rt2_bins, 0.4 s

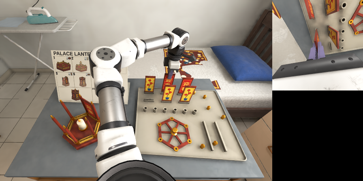R 814 -185 156, 0 0 -100, -100 6 0, 4. Base. Head 0 47. Camera 250 0 646, 68 0 -73, 0 -100 0

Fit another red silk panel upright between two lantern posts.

0 117 142 191 128 128 130 255 128 128 128 128 128
